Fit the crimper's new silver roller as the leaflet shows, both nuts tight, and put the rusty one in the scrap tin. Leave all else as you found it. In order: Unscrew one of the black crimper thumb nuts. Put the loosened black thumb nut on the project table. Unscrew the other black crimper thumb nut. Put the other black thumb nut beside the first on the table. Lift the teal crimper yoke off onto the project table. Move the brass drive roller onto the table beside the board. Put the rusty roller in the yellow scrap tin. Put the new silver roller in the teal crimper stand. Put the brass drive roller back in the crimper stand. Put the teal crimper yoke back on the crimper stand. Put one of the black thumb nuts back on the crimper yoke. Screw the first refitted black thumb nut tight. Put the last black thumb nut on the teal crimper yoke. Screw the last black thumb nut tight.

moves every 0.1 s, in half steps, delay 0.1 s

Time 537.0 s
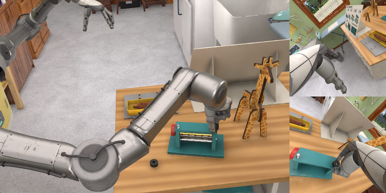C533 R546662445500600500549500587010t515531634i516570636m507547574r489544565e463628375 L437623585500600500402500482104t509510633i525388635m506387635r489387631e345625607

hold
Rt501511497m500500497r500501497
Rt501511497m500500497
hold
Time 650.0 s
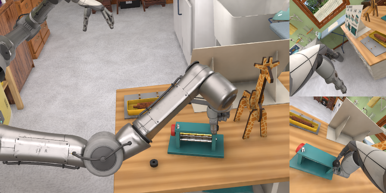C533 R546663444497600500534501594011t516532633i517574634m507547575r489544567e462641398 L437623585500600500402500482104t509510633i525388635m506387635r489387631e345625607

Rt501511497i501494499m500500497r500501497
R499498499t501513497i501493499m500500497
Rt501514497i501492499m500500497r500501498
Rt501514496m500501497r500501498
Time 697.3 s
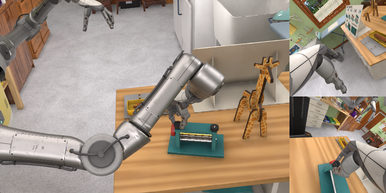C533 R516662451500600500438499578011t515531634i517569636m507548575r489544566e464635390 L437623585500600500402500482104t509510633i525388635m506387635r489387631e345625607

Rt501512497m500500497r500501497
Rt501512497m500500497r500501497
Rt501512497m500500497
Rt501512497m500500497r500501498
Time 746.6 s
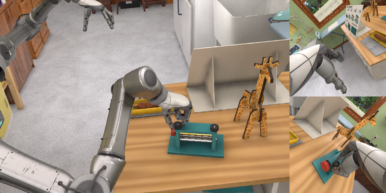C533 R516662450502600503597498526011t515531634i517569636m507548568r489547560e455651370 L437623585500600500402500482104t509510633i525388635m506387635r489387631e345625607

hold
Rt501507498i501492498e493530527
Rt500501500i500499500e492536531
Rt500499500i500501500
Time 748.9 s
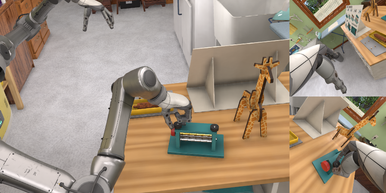C533 R516662450502600503597498526013t515529635i516571635m507547580r489544571e454656374 L437623585500600500402500482104t509510633i525388635m506387635r489387631e345625607

Rt500501500i499500500
Rt501507499i501496499m500500499r500500499
Rt501513497i502490497m500500497r500500497
Rt501516496i502487496m500500496
Rt501515496r500500497
Rt501515496i501487497m500500497r500500497
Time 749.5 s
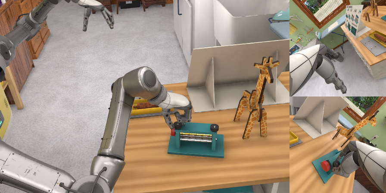C533 R516662450502600503597498526011t515531634i517570635m507547577r489544568e454656374 L437623585500600500402500482104t509510633i525388635m506387635r489387631e345625607

Rt501515496m500500497r500500497
Rt501515496m500500497r500500497
Rt501515496m500500497r500501497
Rt501515496m500500497r500501497
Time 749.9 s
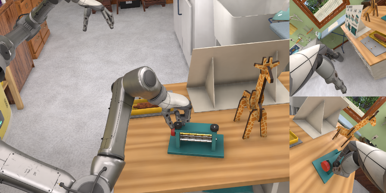C533 R516662450502600503597498526011t515531634i516569635m507548573r489544565e454656374 L437623585500600500402500482104t509510633i525388635m506387635r489387631e345625607

Rt501515496m500500497r500501497
Rt501515496m500500497
Rt501515496m500501497r500501498
Rt501515496
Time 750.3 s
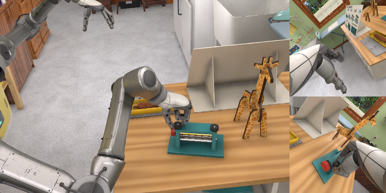C533 R516662450502600503597498526011t515531634i516569635m507548569r489545561e454656374 L437623585500600500402500482104t509510633i525388635m506387635r489387631e345625607

Rt501515496r500501499
Rt501515496
Rt501515496
Rt501515496
R499498499500502500500t501515496
R499498499500512500500t501515496
R499498499501524501500t501515496
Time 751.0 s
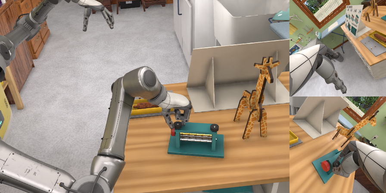C533 R516662450502600503597498525011t515531634i516569635m507549568r489546560e454656375 L437623585500600500402500482104t509510633i525388635m506387635r489387631e345625607

R499498499501530501500t501515496i502488496
R499498499500532500500t501515496
R497498497500532500500t501515496
R497498497500532500500t501515496
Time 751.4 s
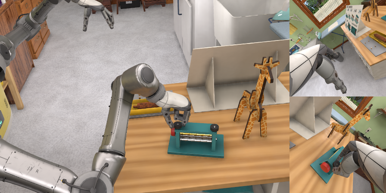C533 R516662450502600503600498503011t515531634i516569635m507549568r489546560e455657380 L437623585500600500402500482104t509510633i525388635m506387635r489387631e345625607

R499498499500532500500t501515496
R499498499500532500500t501514496
R499498499500532503500t501515496
R499496499500530503500t501514496
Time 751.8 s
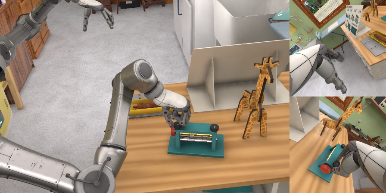C533 R516662450502600504598499480011t515531634i516570635m507549568r489546560e455657387 L437623585500600500402500482104t509510633i525388635m506387635r489387631e345625607

R497496500500530500500t501514496
R497496500500532500500t501514496
R499498499500532500500t501514496
R499496496501532501500t501513496i502486496
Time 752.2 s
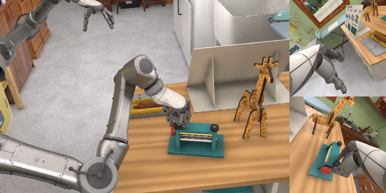C533 R516662451502600503591499458011t515532634i516570635m507549568r489546560e459648386 L437623585500600500402500482104t509510633i525388635m506387635r489387631e345625607

R499496496501532501500t501514496
R499496496500532503500t501514496
R499494496500530503500t501514496
R499494496501530501500t501514496
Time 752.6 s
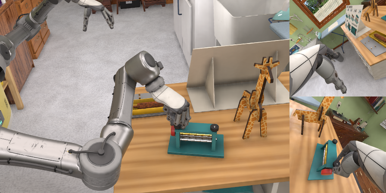C533 R516662450502600503578500438011t515532634i516570635m507549568r489546560e464631384 L437623585500600500402500482104t509510633i525388635m506387635r489387631e345625607

R499494496501520501500t501514496
Rt501514496
Rt501514496
Rt501514496
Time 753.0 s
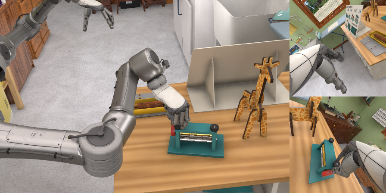C533 R516662450502600503571501429011t515531634i516570635m507549568r489546560e465626385 L437623585500600500402500482104t509510633i525388635m506387635r489387631e345625607

R497494497500502500500t501514496
R497494497501522501500t501515496i502488497
R497496497501544501500t501515496
R497494497501554501500t501515496
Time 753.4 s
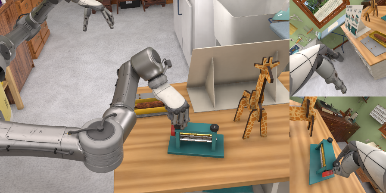C533 R516662450502600503559501419011t515531634i517570635m507549568r489546560e466619388 L437623585500600500402500482104t509510633i525388635m506387635r489387631e345625607

R499492499501558501500t501515496
R499492499501562501500t501514496i502487496
R499492499501562501500t501514496
R499492499501546501500t501514496
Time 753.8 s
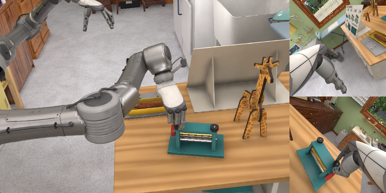C533 R516662450502600503518502402011t515531634i517570635m507549568r489546560e466606398 L437623585499600500402500482104t509510633i525388635m506387635r489387631e345625607

R497492497501522501500t501515496
R497492497t501514496
Rt501514496
R497498497500500500500t501514496i501488496
Rt501507499i501494499
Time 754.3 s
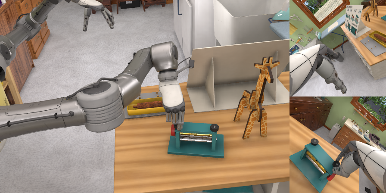C533 R516662450502600503508503400011t515531634i517570635m507549568r489546560e466604400 L437623585500600500402500482104t509510633i525388635m506387635r489387631e345625607

Rt500499500i501500500
Ri500501500
hold
Rt500499500i500501500
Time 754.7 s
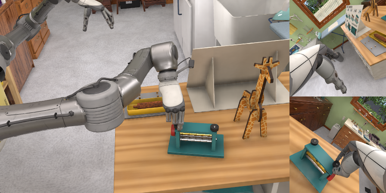C533 R516662450502600503508503400015t515529634i517572635m507549568r489546560e466604400 L437623585500600500402500482104t509510633i525388635m506387635r489387631e345625607

Rt500499500i500501500
Rt499498500i500502500
hold
Rt500498500m500499505r500498504
Rm500499506r500497507
Rm500500506r500498508
Rm500500506r500499506
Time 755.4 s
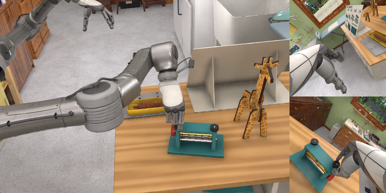C533 R516662450502600503508503400017t515527634i517574635m507548573r489543567e466604400 L437623585500600500402500482104t509510633i525388635m506387635r489387631e345625607

Rm500500502r500500504
Rm500500502
Rm499500502
R497498497500484500500i499500500r500500501
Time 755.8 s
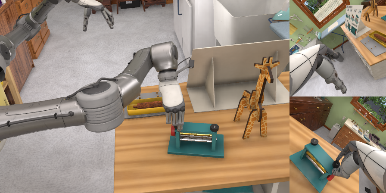C533 R516662450502600503508503400017t515527634i517574635m507547577r489543570e466604400 L437623585500600500402500482104t509510633i525388635m506387635r489387631e345625607

R497498497500458497500m500500502
R497498497500442497500m500500502
R497498497499438499500m500500502
R497498497499438499500
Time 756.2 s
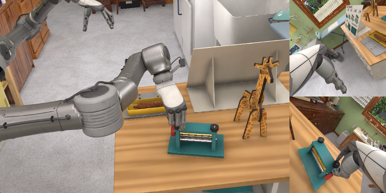C533 R516662450502600503544502410017t515527634i516574635m507547579r489543571e466603392 L437623585500600500402500482104t509510633i525388635m506387635r489387631e345625607

R499498496500436497500
R499498496501436499500
R499498496501438499500
R497500497500438497500
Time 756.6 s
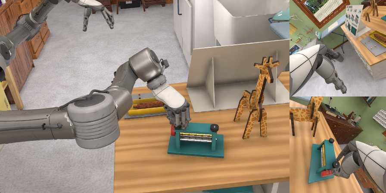C533 R516662450502600503579500439017t515527634i516574635m507547580r489543571e464602380 L437623585500600500402500482104t509510633i525388635m506387635r489387631e345625607

R499500499500438497500
R500498497501438499500
R499498496501436499500
R499498496501436499500
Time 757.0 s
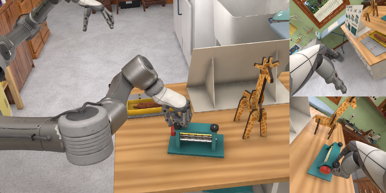C533 R516662450502600502598499481017t515527634i516574635m507547580r489543571e462602368 L437623585500600500402500482104t509510633i525388635m506387635r489387631e345625607

R499498496501438499500
R499498499501438499500
R499498499501436499500
R500498497501436499500
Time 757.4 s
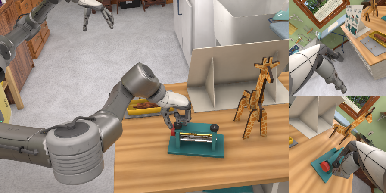C533 R516662450502600502596498528017t515527634i516574635m507547580r489543571e458603358 L437623585500600500402500482104t509510633i525388635m506387635r489387631e345625607

R500498497501438499500
R500498497501438499500
R500498497501438499500
R501496496501438499500
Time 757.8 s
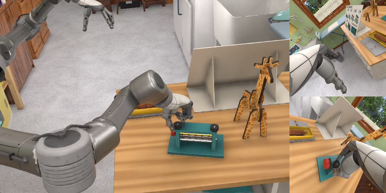C533 R516662450502600502573497568017t515527634i516574635m507547580r489543571e455602353 L437623585500600500402500482104t509510633i525388635m506387635r489387631e345625607

R500496497501442499500
R501496499501448501500
R501498499500450500500
R500498500500452500500
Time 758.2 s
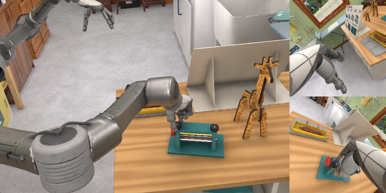C533 R516662450502600502541497591017t515527634i516574635m507547580r489543571e456600354 L437623585500600500402500482104t509510633i525388635m506387635r489387631e345625607

R499498499500448500500
R497498497499442499500
R497498497499438499500
R497498497500454500500
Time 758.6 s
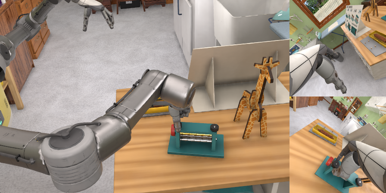C533 R516662450502600503501497600017t515527634i516574635m507547580r489543571e459606359 L437623585500600500402500482104t509510633i525388635m506387635r489387631e345625607

hold
R497498497
hold
hold
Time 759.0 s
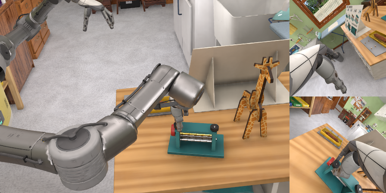C533 R516662450502600503492497600017t515527634i516574635m507547580r489543571e459607361 L437623585500600500402500482104t509510633i525388635m506387635r489387631e345625607

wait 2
Rt500503500i500498500
R497498497500498500500t501506500i500495500
hold
Rt501505500i500495500
